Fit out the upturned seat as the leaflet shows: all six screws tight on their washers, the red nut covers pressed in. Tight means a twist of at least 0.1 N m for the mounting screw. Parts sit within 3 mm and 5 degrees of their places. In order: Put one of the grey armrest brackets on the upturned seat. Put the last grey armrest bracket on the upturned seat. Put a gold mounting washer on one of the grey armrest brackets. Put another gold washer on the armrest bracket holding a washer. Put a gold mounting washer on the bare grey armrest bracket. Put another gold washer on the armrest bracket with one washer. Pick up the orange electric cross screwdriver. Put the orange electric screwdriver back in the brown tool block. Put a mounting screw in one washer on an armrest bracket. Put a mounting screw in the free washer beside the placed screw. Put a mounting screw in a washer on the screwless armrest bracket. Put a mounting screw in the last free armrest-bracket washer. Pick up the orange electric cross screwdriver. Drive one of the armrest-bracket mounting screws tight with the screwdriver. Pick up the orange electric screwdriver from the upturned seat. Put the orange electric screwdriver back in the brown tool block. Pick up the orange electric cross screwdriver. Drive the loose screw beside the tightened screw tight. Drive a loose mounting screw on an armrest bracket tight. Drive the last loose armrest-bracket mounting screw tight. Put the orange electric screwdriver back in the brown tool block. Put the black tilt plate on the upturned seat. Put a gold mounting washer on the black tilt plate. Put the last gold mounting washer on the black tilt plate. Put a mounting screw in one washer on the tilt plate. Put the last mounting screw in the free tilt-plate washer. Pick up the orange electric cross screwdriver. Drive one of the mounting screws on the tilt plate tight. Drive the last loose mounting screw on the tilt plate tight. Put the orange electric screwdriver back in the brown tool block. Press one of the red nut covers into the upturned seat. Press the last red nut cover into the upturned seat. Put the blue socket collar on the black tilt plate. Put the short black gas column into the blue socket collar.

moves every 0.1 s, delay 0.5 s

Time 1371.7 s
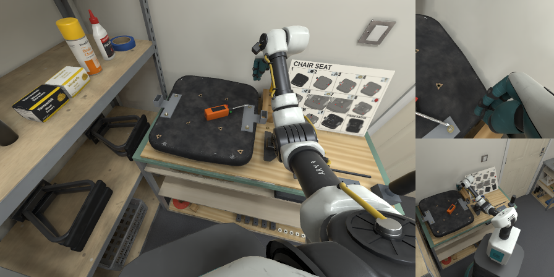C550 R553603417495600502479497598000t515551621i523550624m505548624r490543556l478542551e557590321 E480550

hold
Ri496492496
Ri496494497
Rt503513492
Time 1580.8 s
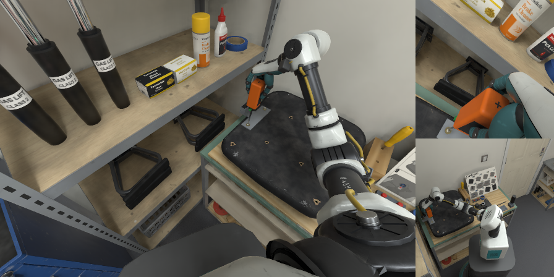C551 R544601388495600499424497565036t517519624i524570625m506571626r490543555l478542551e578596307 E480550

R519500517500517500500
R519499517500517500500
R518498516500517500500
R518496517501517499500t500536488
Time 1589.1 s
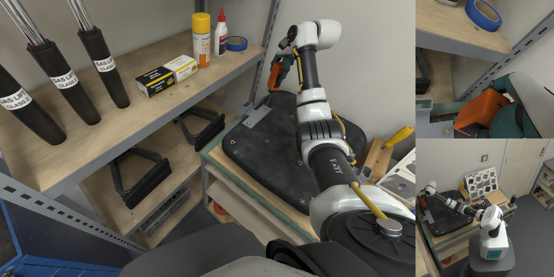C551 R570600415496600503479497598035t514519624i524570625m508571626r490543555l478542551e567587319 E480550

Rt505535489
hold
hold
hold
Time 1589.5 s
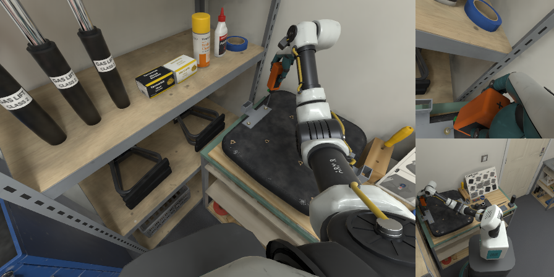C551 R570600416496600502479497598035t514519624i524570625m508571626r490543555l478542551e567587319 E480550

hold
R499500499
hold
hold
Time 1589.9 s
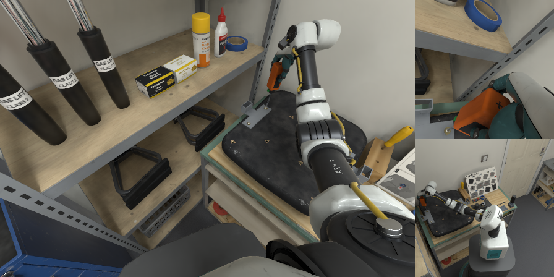C551 R570600415496600502479497598036t515519624i524570625m508571626r490543555l478542551e567587319 E480550

hold
Rt505535489m498483494
hold
R499500498
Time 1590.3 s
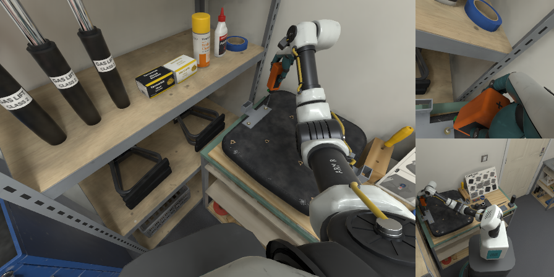C551 R570601415496600502479497598036t515519624i524570625m508570626r490543555l478542551e567587319 E480550

hold
hold
R500500498500501500500
hold
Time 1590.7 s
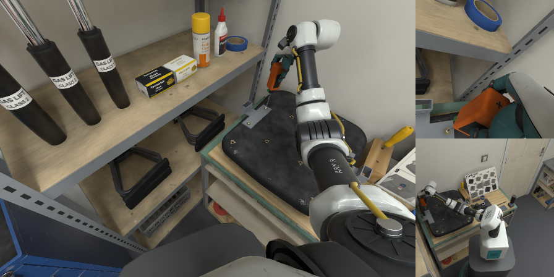C551 R570601415496600502479497598036t516519624i524570625m507570626r490543555l478542551e567587319 E480550

hold
hold
R499500499
hold
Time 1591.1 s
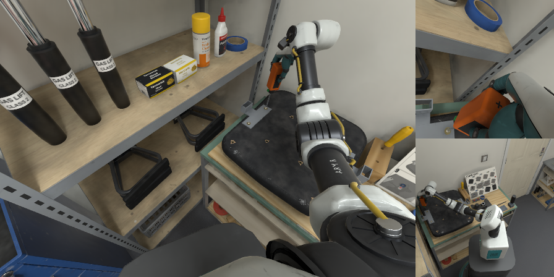C551 R570601415496600502479497598036t516519624i524570625m506570626r490543555l478542551e567587319 E480550

hold
hold
hold
hold
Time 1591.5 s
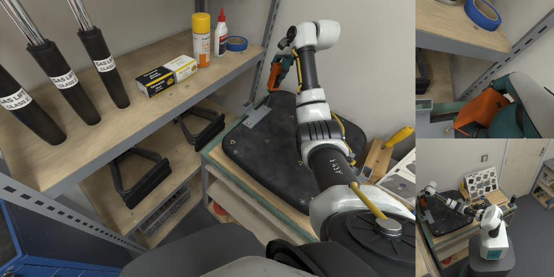C551 R570601415496600502480497598036t516519624i524570625m506570626r490543555l478542551e567587319 E480550

hold
Rt503536489m499484494
R500500498
hold
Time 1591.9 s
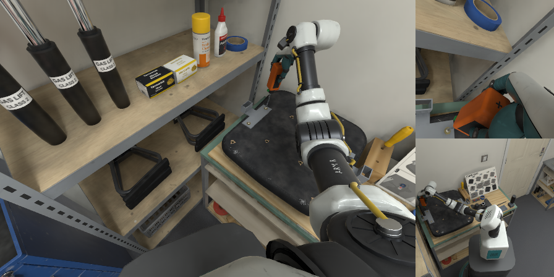C551 R570601415496600502480497598036t516519624i524570625m506570626r490543555l478542551e567587319 E480550

hold
hold
hold
R499501499t502536488
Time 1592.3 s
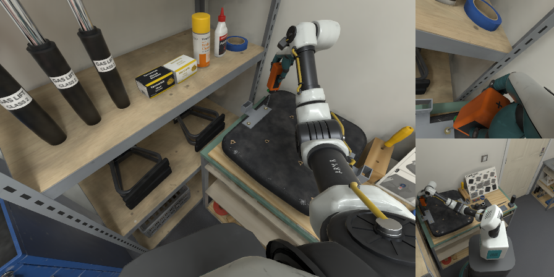C551 R570601415496600502480497598036t516519624i524570625m506570626r490543555l478542551e567587319 E480550

R499501499500501500500
hold
hold
hold
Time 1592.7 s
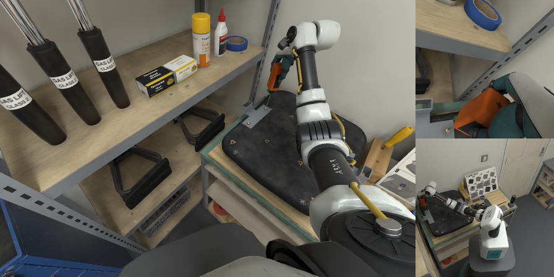C551 R570601415496600502480497598036t516519625i524570625m506570626r490543555l478542551e567587319 E480550

hold
hold
hold
hold
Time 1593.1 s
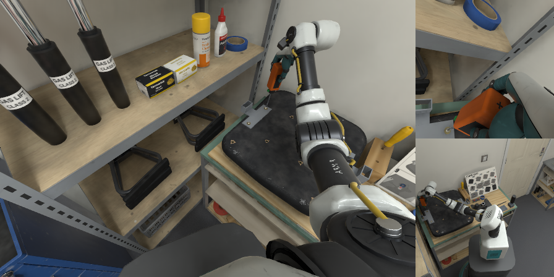C551 R570601415496600502481497598035t515519624i524570625m506570626r490543555l478542551e567587319 E480550

hold
hold
hold
hold
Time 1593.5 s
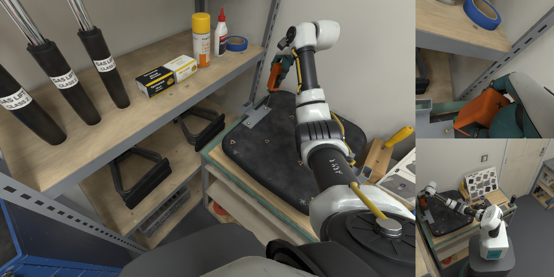C551 R570601415496600502481497598035t515519624i524570625m506570626r490543555l478542551e567587319 E480550

hold
hold
hold
hold
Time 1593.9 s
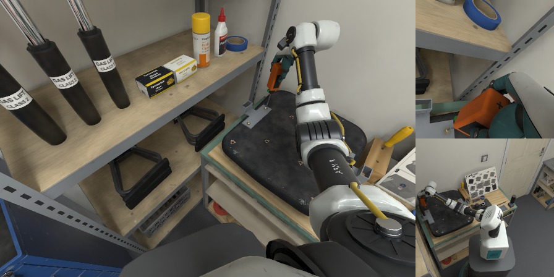C551 R570601415496600502481497598035t515519624i524570625m506570626r490543555l478542551e567587319 E480550

hold
hold
hold
R499500498500501500500
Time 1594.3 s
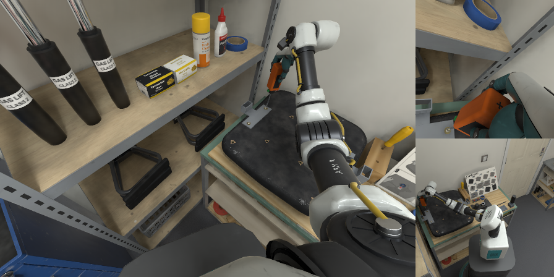C551 R570601415496600502481497598035t515519624i524570625m506570626r490543555l478542551e567587319 E480550

hold
hold
hold
hold
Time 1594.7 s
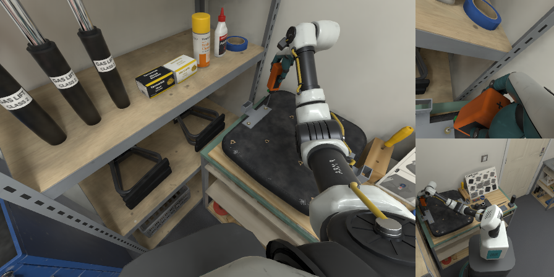C551 R570601415496600502481497598035t515519624i524570625m506570626r490543555l478542551e567587319 E480550

hold
hold
hold
hold
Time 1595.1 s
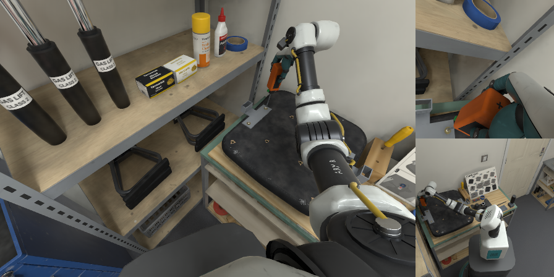C551 R570601415496600502482497598035t515519624i524570625m506570626r490543555l478542551e567588319 E480550

hold
hold
hold
hold
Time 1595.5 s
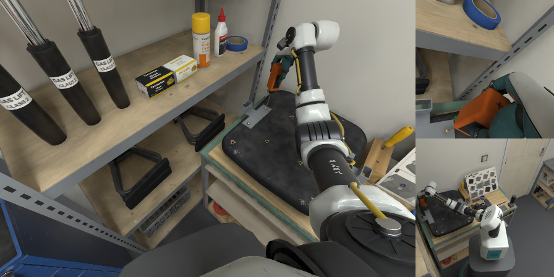C551 R570601415496600502482497598035t515519624i524570625m506570626r490543555l478542551e567588319 E480550

hold
hold
hold
hold
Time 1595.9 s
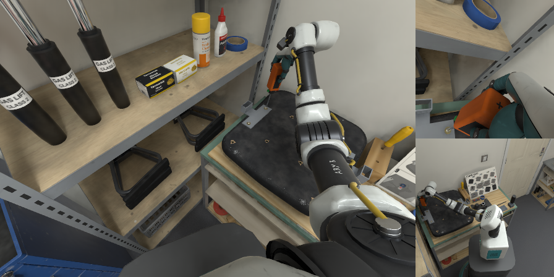C551 R570601415496600502482497598035t515519624i524570625m506570626r490543555l478542551e567588319 E480550

hold
hold
hold
hold
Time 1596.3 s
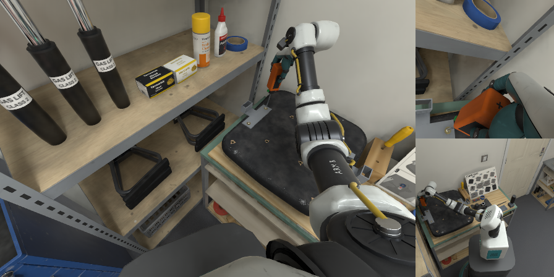C551 R570601415496600502482497598035t515519624i524570625m506570626r490543555l478542551e567588319 E480550

hold
hold
hold
hold
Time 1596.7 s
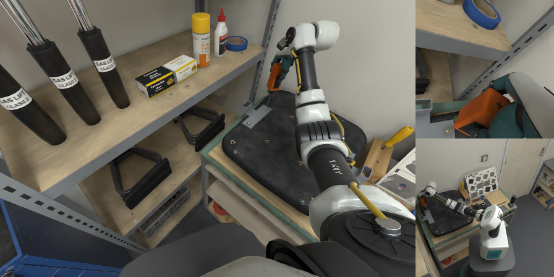C551 R570601415496600502482497598035t515519624i524570625m506570626r490543555l478542551e567588319 E480550

hold
hold
hold
hold
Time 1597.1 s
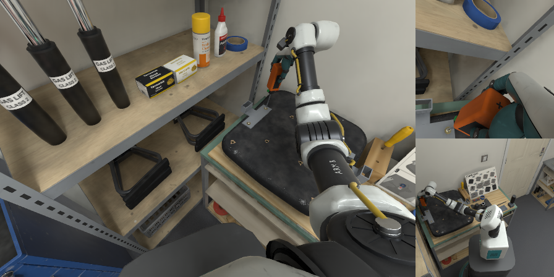C551 R570601415496600502482497598035t515519624i524570625m506570626r490543555l478542551e567588319 E480550

hold
hold
hold
hold
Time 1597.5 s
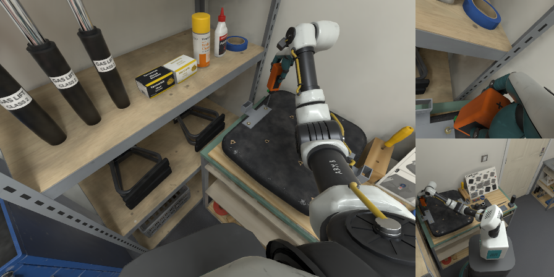C551 R570601415496600502482497598035t515519624i524570625m506570626r490543555l478542551e567588319 E480550

hold
hold
hold
hold
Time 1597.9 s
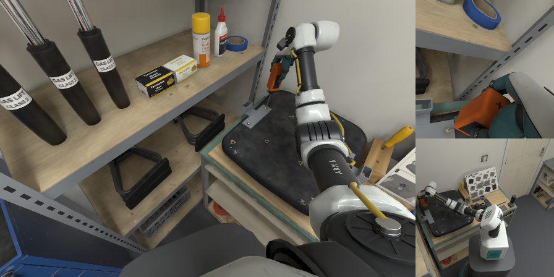C551 R570601415496600502482497598035t515519624i524570625m506570626r490543555l478542551e567588319 E480550

hold
hold
hold
hold
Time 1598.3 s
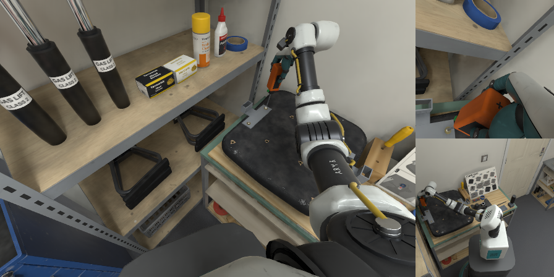C551 R570601415496600502482497598035t515519624i524570625m506570626r490543555l478542551e567588319 E480550

hold
R499498499
hold
hold
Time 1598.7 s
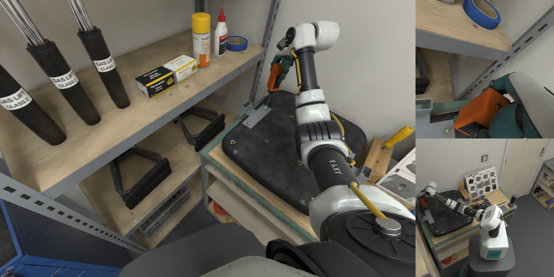C551 R570601415496600502482497598035t515519624i524570625m506570626r490543555l478542551e567588319 E480550

R500498498
hold
hold
hold
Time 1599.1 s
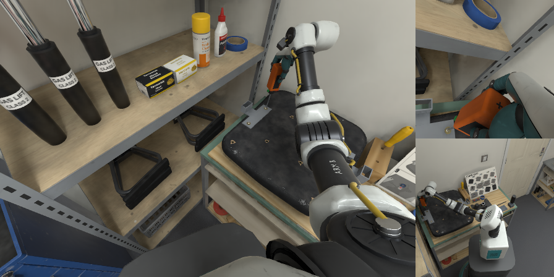C551 R570601415496600502482497598035t515519624i524570625m506570626r490543555l478542551e567588319 E480550

hold
hold
hold
hold
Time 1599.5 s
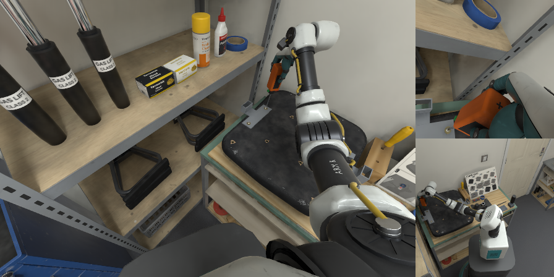C551 R570601415496600502482497598035t515519624i524570625m506570626r490543555l478542551e567588319 E480550

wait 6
R498499498
hold
hold
hold
Rt502535488m500484494
hold
hold
hold
hold
hold
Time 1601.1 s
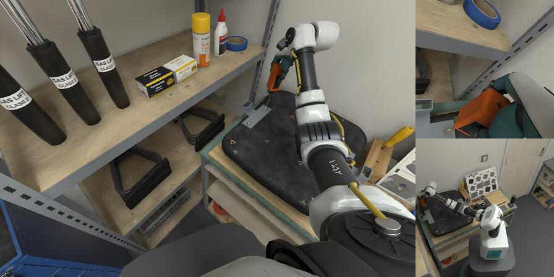C551 R570601415496600502482497598035t515519624i524570625m506570626r490543555l478542551e567588319 E480550

hold
hold
R500499499
hold
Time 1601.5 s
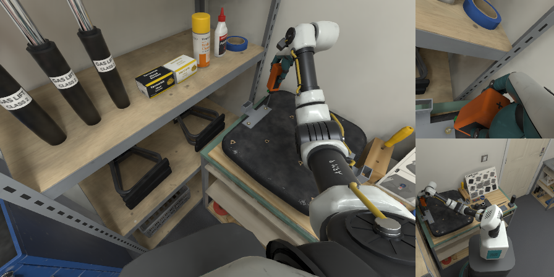C551 R570601415496600502482497598035t514519624i524570625m507571626r490543555l478542551e567588319 E480550

hold
hold
hold
hold
Rt504535489
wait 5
